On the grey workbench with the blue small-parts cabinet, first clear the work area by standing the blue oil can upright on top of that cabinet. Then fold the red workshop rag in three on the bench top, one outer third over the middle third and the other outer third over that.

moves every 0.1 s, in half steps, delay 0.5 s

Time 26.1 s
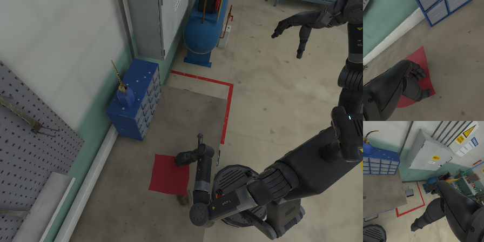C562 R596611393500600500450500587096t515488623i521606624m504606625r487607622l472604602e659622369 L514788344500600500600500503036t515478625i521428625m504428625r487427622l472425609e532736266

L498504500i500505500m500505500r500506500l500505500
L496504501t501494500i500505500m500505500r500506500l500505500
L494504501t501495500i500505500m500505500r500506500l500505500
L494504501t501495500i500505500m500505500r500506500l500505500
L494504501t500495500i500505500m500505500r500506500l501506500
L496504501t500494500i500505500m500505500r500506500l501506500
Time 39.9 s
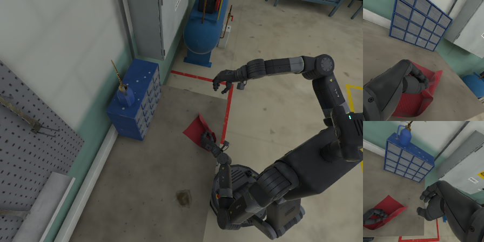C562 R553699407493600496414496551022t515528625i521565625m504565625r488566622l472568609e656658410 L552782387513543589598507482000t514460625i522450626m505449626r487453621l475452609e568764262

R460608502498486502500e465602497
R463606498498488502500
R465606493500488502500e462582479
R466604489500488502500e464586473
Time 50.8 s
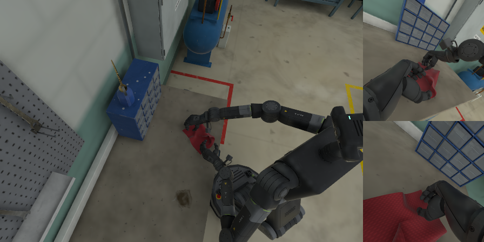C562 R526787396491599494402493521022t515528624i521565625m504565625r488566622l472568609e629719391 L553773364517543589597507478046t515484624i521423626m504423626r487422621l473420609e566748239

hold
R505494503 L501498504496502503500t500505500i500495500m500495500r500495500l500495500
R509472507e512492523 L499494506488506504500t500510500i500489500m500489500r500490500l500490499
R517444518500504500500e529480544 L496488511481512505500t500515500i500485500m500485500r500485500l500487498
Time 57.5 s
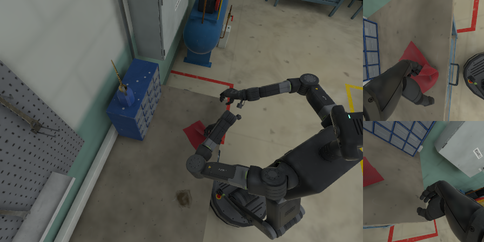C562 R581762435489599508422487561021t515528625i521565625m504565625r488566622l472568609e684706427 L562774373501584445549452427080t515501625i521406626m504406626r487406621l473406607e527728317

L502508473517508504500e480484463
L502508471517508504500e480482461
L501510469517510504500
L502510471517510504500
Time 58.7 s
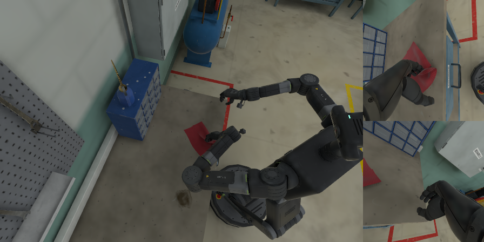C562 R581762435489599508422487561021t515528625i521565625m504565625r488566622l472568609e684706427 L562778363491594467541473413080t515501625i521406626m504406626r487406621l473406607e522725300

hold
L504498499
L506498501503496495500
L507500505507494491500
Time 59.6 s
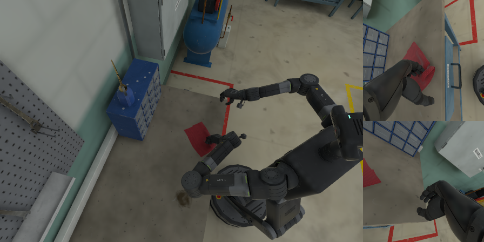C562 R581762435489599508422487561021t515528625i521565625m504565625r488566622l472568609e684706427 L562779361492595471540476411080t515501625i521406626m504406626r487406621l473406607e521725295

L510508497506494489500
L507510495507494491500
L507510493507494491500
L509510493507494493500
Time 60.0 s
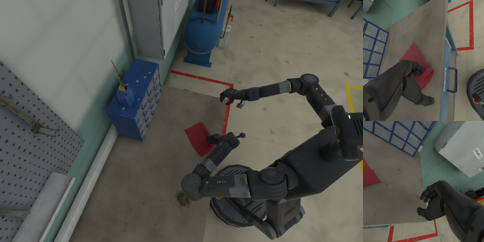C562 R581762435489599508422487561021t515528625i521565625m504565625r488566622l472568609e684706427 L564780363502597476542478412080t515501625i521406626m504406626r487406621l473406607e521725292

L507510493507496493500
L505506493
hold
L504498499
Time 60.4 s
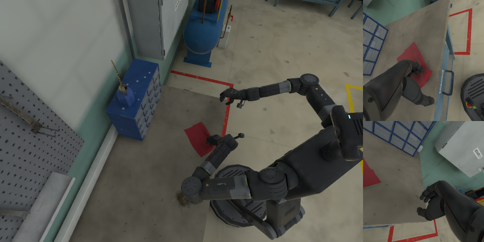C562 R581762435489599508422487561021t515528625i521565625m504565625r488566622l472568609e684706427 L565782363509598481545479413080t515501625i521406626m504406626r487406621l473406607e522725288

hold
hold
hold
L497484509502498502500t500498500i500501500m500502500r500503500l500503501
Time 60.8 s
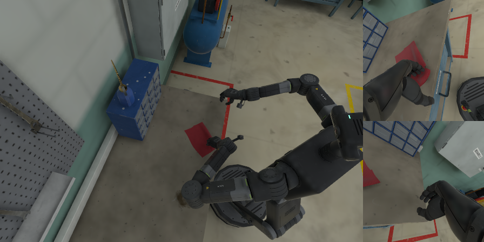C562 R581762435489599508422487561021t515528625i521565625m504565625r488566622l472568609e684706427 L566784362514598484546480414080t515501625i521406626m504406626r487406621l473406607e522725285

L491472522505496503500t500492500i500507500m500508500r500509500l500509502
L486472539509494509500t500489500i500510500m500511500r500513500l499512501
L483484547512492512500t500489500i500510500m500512500r500512500l499502500
L484494551515490516500t500491500i500509500m500505500r500505500l499499499e505514534
L483500549517490516500t500497500i500504500m500505500r500503500l500501499
L488512542514492514500t500497500i500504500
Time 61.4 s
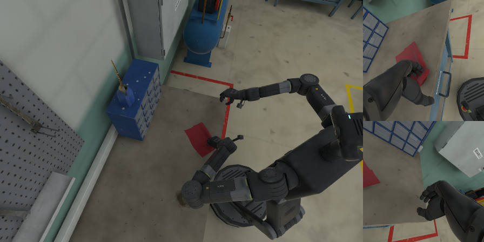C562 R581762435489599508422487561021t515528625i521565625m504565625r488566622l472568609e684706427 L565782363513598486547481414075t515498625i521408626m504408626r487410621l473412609e521725286

L490524530509494509500
L496530515505498505500t501491499i500506499m500503499r500504500l500504500
L501528504t500499500i500502500m500502500r500502500l500502500
L502518500i500499500m501500500r500499500l500499500
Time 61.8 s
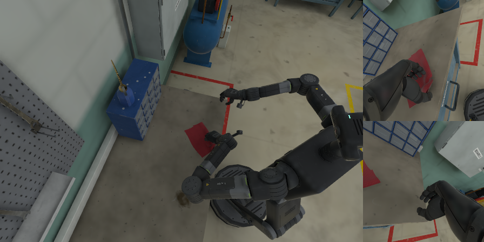C562 R581762435489599508422487561021t515528625i521565625m504565625r488566622l472568609e684706427 L561780373505600495553493416052t515486625i521420626m504419626r487420621l473416610e522727292

L502506500m500499500
hold
hold
hold
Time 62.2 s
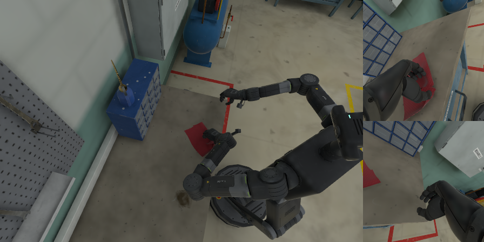C562 R581762435489599508422487561021t515528625i521565625m504565625r488566622l472568609e684706427 L559786377500600499555499417042t515481624i521424625m504423625r487423621l473421609e524731294

L502500498
hold
L502502500
L502502500
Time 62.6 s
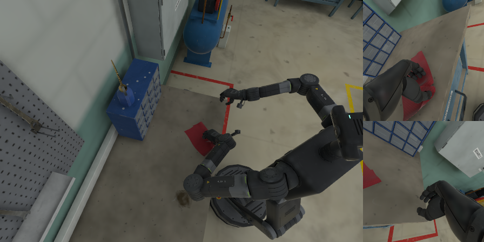C562 R581762435489599508422487561021t515528625i521565625m504565625r488566622l472568609e684706427 L559787378500600500555499417047t515484625i521422626m504422625r487421621l473419609e525732294

L504504499
hold
hold
hold
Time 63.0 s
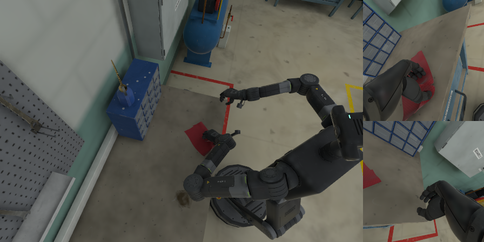C562 R581762435489599508422487561021t515528625i521565625m504565625r488566622l472568609e684706427 L559787377500600500555499417047t515484625i521422626m504422625r487421621l473419609e525732294

Li500499500
L502502500t500504500i500495500m500495500r500496500l500497500
L500502500t500510500i500488500m501488500r500491500l500491500
L498502502t500515500i500481499m501481500r500486500l500490499
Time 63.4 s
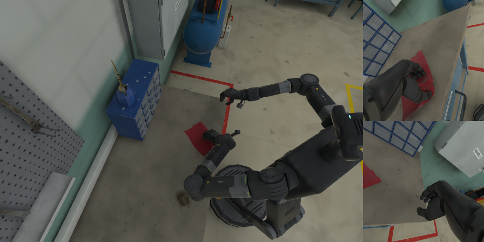C562 R581762435489599508422487561021t515528625i521565625m504565625r488566622l472568609e684706427 L559787378500600500555500417047t515484625i521422625m504422625r487421621l473419609e525732294

L497502505i501481498m501481499r500488500l500493498
L497502507t500507500i501486498m500485499l500495498
L499502506i500499500l499495498
L499502504i500505501
L499502504i499507502m500500501
L497502505m500502501
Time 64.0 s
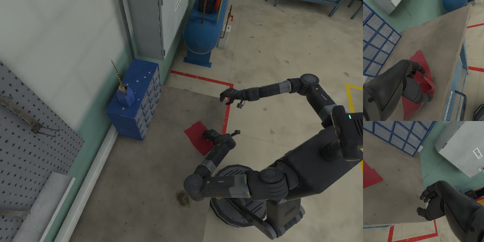C562 R581762435489599508422487561021t515528625i521565625m504565625r488566622l472568609e684706427 L559787378500600500555500417074t515496625i521407625m505408625r487410622l473409609e525732294

L497502505i500503501m499503502
L497502505i500503500m499503501
L497504505m499503501
L499504504m499503501
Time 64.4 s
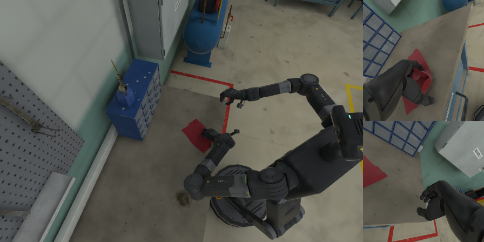C562 R581762435489599508422487561021t515528625i521565625m504565625r488566622l472568609e684706427 L558788379500600500555500417085t515501625i521403625m505398624r487405622l473407608e525732295

Lm499503501
L500502500i500499500
Lm500502501
Li500498500
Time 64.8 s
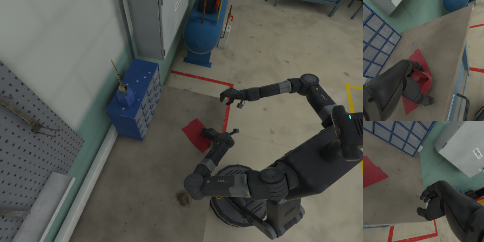C562 R581762435489599508422487561021t515528625i521565625m504565625r488566622l472568609e684706427 L558788381500600500555501417081t515501625i521407626m504402625r487405622l473407608e525732295

Li500499500
hold
hold
R480506491500498498500
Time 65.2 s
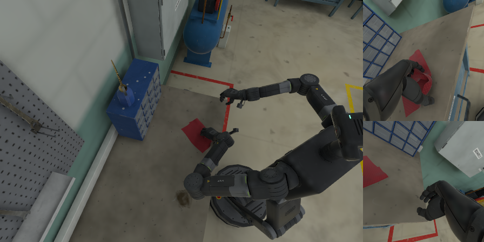C562 R581762435489599508422487561021t515528625i521565625m504565625r488566622l472568609e684706427 L557787381500600501555501417079t515501625i521407626m504405625r487405622l473406608e525732296

R457514480497494496500
R428522467495490497500 L501504496m500501500
R415526460495488495500
R404530454495486495500
R402530452495484495500
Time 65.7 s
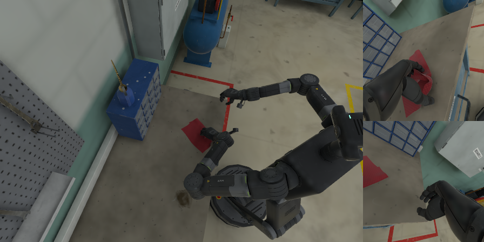C562 R581762435489599508422487561021t515528625i521565625m504565625r488566622l472568609e683706427 L557787381500600500555501417080t515501625i521406626m504405626r487405622l473406607e525732296

R400532453495484495500
R402532454495486495500
R408536453495486495500
R416538456495488497500
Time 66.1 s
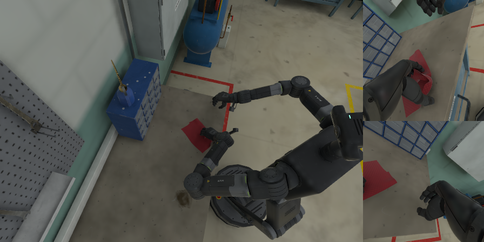C562 R565767427493600503417492555021t515528625i521565625m504565625r488566622l472568609e667708423 L557787381500600500555501417080t515501625i521406626m504405625r487405622l473406607e525732296

R437544461498490498500
R461546468
R480546477500498500500
R491538483
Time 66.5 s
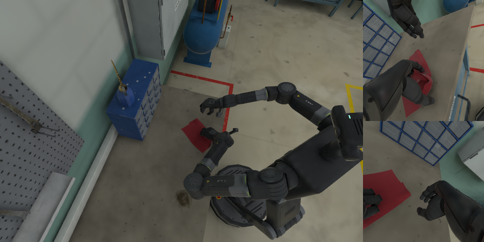C562 R546774418497600499412498547021t515528625i521565625m504565625r488566622l472568609e647711412 L557787381500600501555501417080t515501625i521406626m504405625r487405622l473406607e525732296

R498524490
hold
Lm500502501
hold
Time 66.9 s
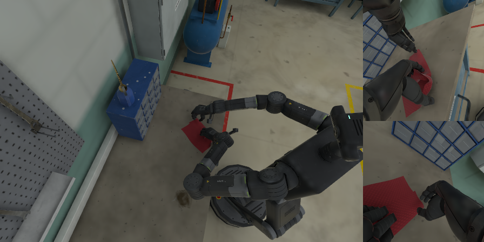C562 R537783411499600497410500543021t515528625i521565625m504565625r488566622l472568609e637716401 L557787381500600501555501417080t515501625i521406626m504405625r487405622l473406607e525732296

hold
hold
R502498500
R502500500
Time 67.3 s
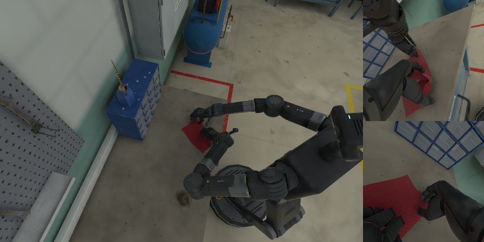C562 R536787410498600497410500543021t515528625i521565625m504565625r488566622l472568609e636718399 L557787381500600501555501417080t515501625i521406626m504406625r487405622l473406607e525732296

R502504498
R502508498
R502510498
R502510500m500501500
Rt501500500
hold
R504508499
hold
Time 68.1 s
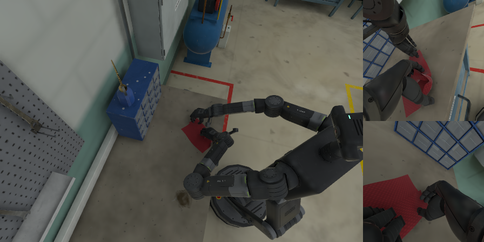C562 R536787410498600497410500543021t515528625i521565625m504565625r488566622l472568609e635718398 L557787381500600501555501417080t515501625i521406626m504406625r487405622l473406607e525732296

Rm500501501
hold
hold
Rt502500500 L507500493
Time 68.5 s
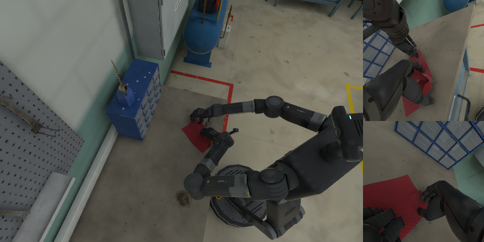C562 R536787410498600497410500543022t514528624i521565625m504565625r488566622l472568609e635718398 L557787381500600501555501417080t515501625i521406626m504405625r487405622l473406607e525732296

L512498488m499502500
L519498481
Rm500502501 L523498478
L524500474m500501500
L524498474
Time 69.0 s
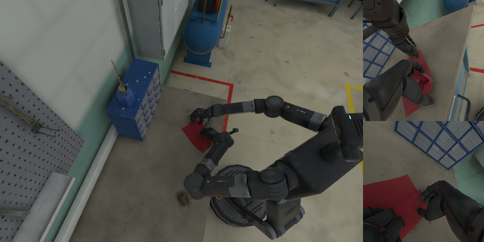C562 R536787410498600497410500543021t515528624i521565625m504565625r488566622l472568609e635718398 L557787381500600500555501417080t515501625i521406626m504406626r487405622l473406607e525732296

L525498476m501501500
Ri500501500 L525498476
L525500476m501500500
L525500476m500499500
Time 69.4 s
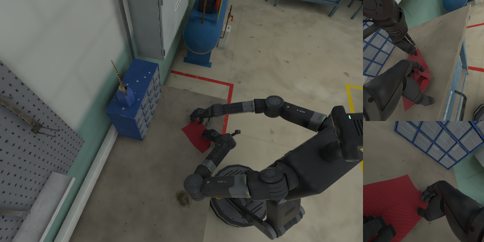C562 R536787410498600497410500543021t515528624i521565625m504565625r488566622l472568609e635718398 L561787377500600500555500417080t515501625i521406626m503406625r487405622l473406607e525733294

Rm500503501 L525498476
L525498476
L525498476
L521498479
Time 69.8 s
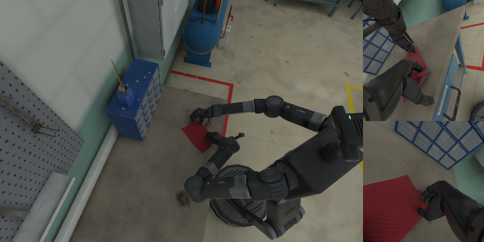C562 R536787410498600497410500543021t515528624i521565625m504565625r488566622l472568609e635718398 L565787372500600500555500417079t515501625i521405625m504407625r487405622l473406607e526734292

L516498485
Rt500499500
hold
Rt500499501
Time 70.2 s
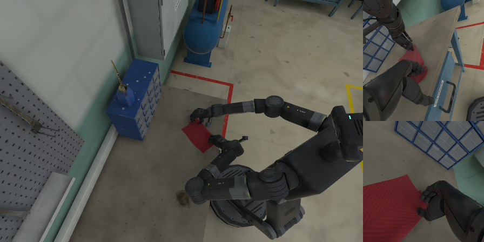C562 R536787410498600497410500543022t515529624i521565625m504565625r488566622l472568609e635718398 L570787367500600500555500417080t515501625i521406625m504405625r487405622l473406607e527736291

hold
Rm500503502
hold
L500500502
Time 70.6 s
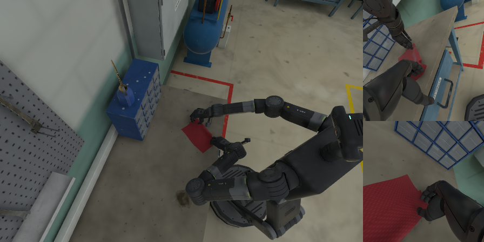C562 R536787410498600497410500543022t515529625i521566625m504566625r488566622l472568609e635718398 L572787365500600500555499417080t515501625i521406626m504405625r487405622l473406607e527737291

Le497496505
L502500502
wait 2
Rt500498500
L503494504497500505500
L503486508492500515500
Rm500503501 L504482516487500522500
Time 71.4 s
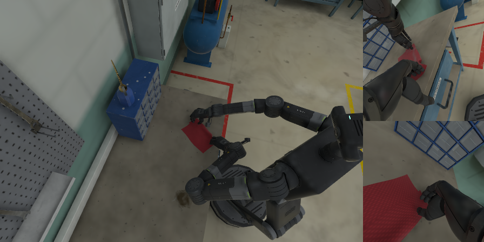C562 R536787410498600497410500543022t515529625i521566625m504565626r488566622l472568609e635719398 L572787366500600500555500417080t515501625i521406626m504405625r487405622l473406607e527736291

L504484526484500527500
L502494528485500522500
L499506522
Rm499503501 L498514510
L500514502
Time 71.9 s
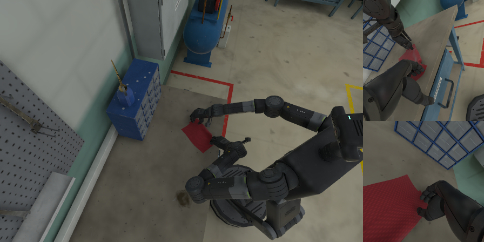C562 R536787410498600498410499543022t515528624i521566625m504565625r488566622l472568609e635719399 L572786366495600497555500417080t515501625i521406626m504405625r487405622l473406607e529738297

L504510497
R504508499i500499500m500503501 L505504495
L507502493
L508500489
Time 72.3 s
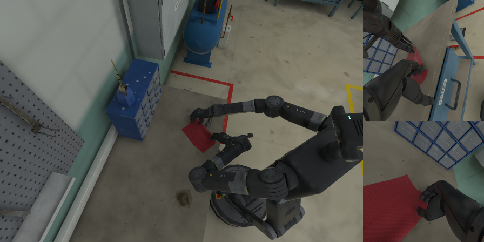C562 R536787410498600497410499543022t515528624i521566625m504565625r488566622l472568609e635719398 L571785370483598489555500417080t515501625i521406626m504405625r487405622l473406607e531741305

L510500484
L511500482
Rt501499500i500501500 L510498486
L507498491e498496502
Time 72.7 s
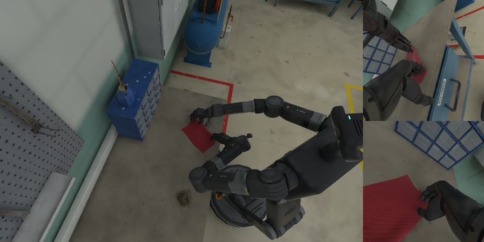C562 R536787410498600497410500543022t515528624i521565625m504565625r488566622l472568609e635719398 L571787370483598489555500417080t515501625i521406625m504405625r487405622l473406607e532742305

L503490493501500496500i500502500
L499478492508500487500
L497466490515500478500
Rm500503502 L492458487518500473500
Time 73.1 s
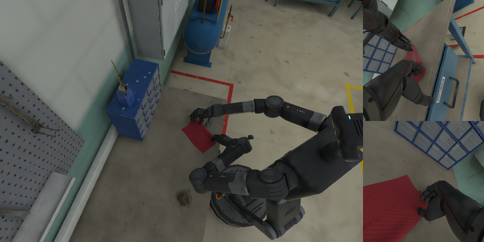C562 R536787410498600497410500543022t515528624i521565625m504565625r488566622l472568609e635719398 L573787367483598489555501417081t515501625i521404625m504405625r487405622l473406607e532742304

L492464487515500478500i500499500
L497478492
Rt501499501i500500501
hold
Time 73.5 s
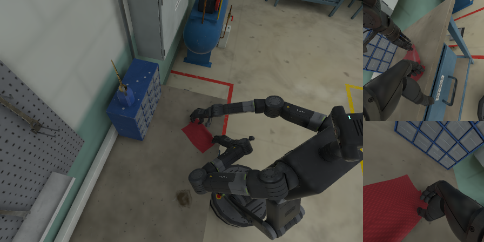C562 R536787410498600497410500543022t515528624i521565625m504565625r488566622l472568609e635719398 L574785366488599492555500417080t515501625i521406625m504405625r487405622l473406607e529739299

hold
Ri501500500m501503501 L498506510497500507500
L495512519492500511500
L496516527488500516500
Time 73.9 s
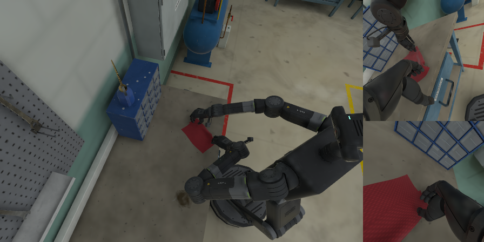C562 R536787410498600498410499543022t515528624i521565625m504565625r488566622l472568609e635719399 L573780364500600501555500417080t515501625i521406625m504405625r487405622l473406607e526735292

Ri500501500m500503501 L496518527488500516500
L495526523492500513500
Rm499503501 L496528517494500511500
Ri499501500 L497520509
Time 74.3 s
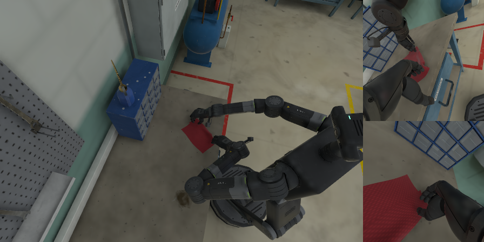C562 R536787410498600498410499543022t515528625i521565626m504565625r488566622l472568609e635719398 L572780365498600499555501417080t515501625i521406625m504405625r487405622l473406607e527736295

L501508504
hold
Rt500498500
Ri500500499m500502501
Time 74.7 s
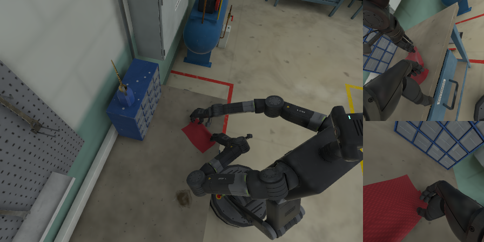C562 R536787410498600497410500543022t515528625i522565626m505566625r488566622l472568609e635719398 L571785369489599492555500417080t515501625i521406625m504405625r487405622l473406607e530739301

hold
L500500500
Rt501499500 L500502500
Ri500502501l500499500 L500504500
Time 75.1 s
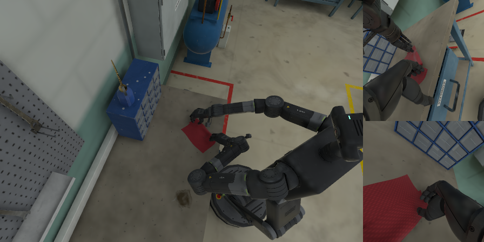C562 R536787410498600497410500543022t515528624i521565625m504566625r488566622l472568609e635719398 L570787370487599491555500417080t515501625i521406625m504405625r487405622l473406607e530740302

Rt501504499i500500501m500499500r500496500l500495500 L502504500
Rt501509498i500497499m500498499 L502504500
Rt501513497i500495498m500497499 L502504500
Rt501509498i500496499r500498500 L504504497
Rt500504499i500499500 L505504493
R504508499t499499501m500500501l500499500 L507504491i501501500
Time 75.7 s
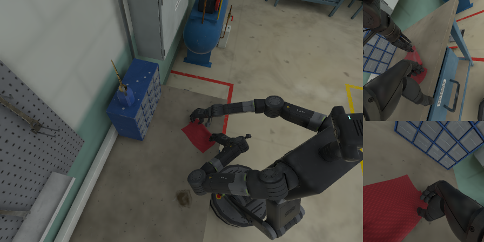C562 R536787410498600498410499543023t515528624i521566625m504565625r488566622l472567609e635719398 L570787370487599491555500417080t515501625i521406625m504405625r487405622l473406607e530740302

Rt499496501i500502501r500499500 L506502489
Rt499495501l500499500 L508502489i501504501
Rt499495501r500498500l500499500 L508502489
R504508499i500503501 L508502489i501505501
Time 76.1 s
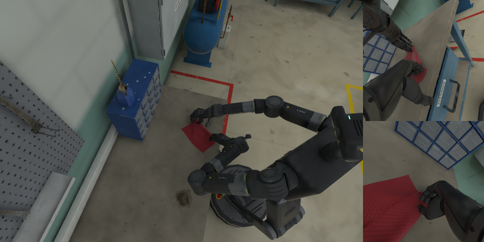C562 R536788410498600498410499543008t516539622i521562624m504562624r488561622l472563609e635719398 L570788370486599492555501417080t515501625i520405625m504405625r487405622l473406607e530741301

Rt500496501 L510504488
L510504488i500506501
Rt500497501 L511504490
L509504491498500498500i500507501
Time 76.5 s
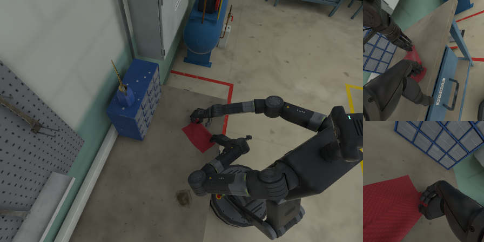C562 R536788410498600498410499543010t516536622i521562624m504562624r488560622l472562609e635719398 L571788368486599492555501417081t515501625i521403625m504405625r487405622l473406607e531741301

L507504491i500507501
Rt499497501m500502501 Li501507501
Li501507501
L502504498i501508501
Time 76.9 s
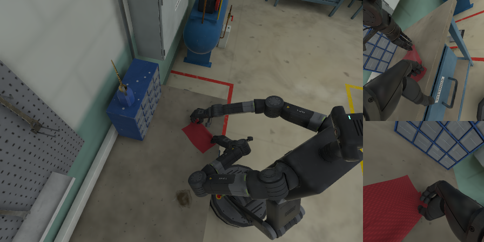C562 R536788410498600498410499543013t516534623i520562624m504561624r488559622l472561609e635719398 L573788366486599493555502417081t515501625i521403625m504405625r487405622l473406607e531742300

Li500508501
Li500508501
L502500500i500508501
L500496500i500508501
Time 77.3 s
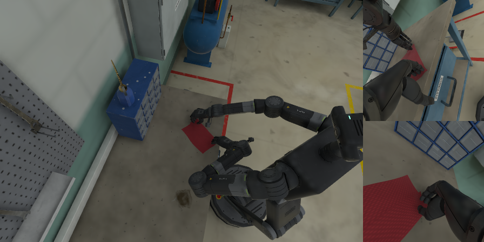C562 R536788410498600497410499543013t516533623i520562624m504562624r488559622l472561609e635719398 L573788365486599493556502417080t515501625i521405625m504405625r487405622l473406607e531742299

L498482498
L493468495
L480444491i500499500
L463430485500502498500i500495500
L438436479500506498500i500494499e452426441
R504508499 L413454477501510496500
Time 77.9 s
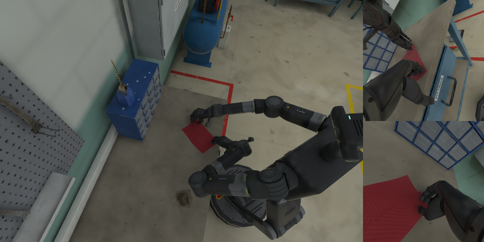C562 R536787410498600497410499543014t515533623i520563624m504562624r488559622l472561609e635719398 L573787365487599492555501417077t515501625i521411626m504405625r487405622l473406607e531741300

R506494497 L393468476501512496500
R507474493500504498500e510498511 L389476475501512494500
R515466478500512498500t500498501i500502501e515498516 L389478475501512494500
R522470460502522498500t500497501m500502501r500507500l500506500 L389478475503512493500
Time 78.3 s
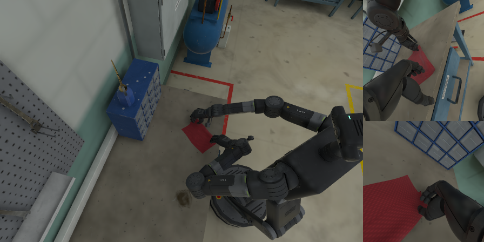C562 R536787410498600497410499543014t515533623i520563624m504562624r488559622l472561609e635719398 L567776362488599492554500416079t515501625i521408626m504405625r487405622l473406607e525734295

R528484447502528500500 L387478475503512493500
R529492441504530499500m500502500 L389480475503512493500
R530502443502530498500t500499500 L387480473503514495500
R526510445501528496500 L389478475503512495500
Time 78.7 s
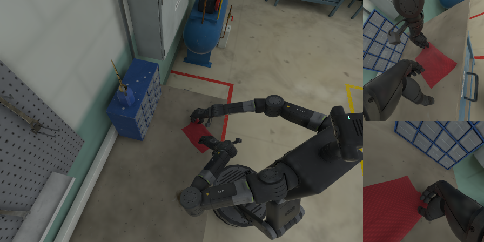C562 R536784408499600497411501546018t515531624i521565625m504563625r488559622l472561609e637718400 L546771358491599493547498412080t515501625i521406625m504405625r487405622l473406607e520713272

R518522461500522498500e491528479 L387478475503512495500
R511530478502512498500e498540476 L389478477503512493500
R507526493e499534482 L389480477503512495500
Re498516488 L395480478503512495500
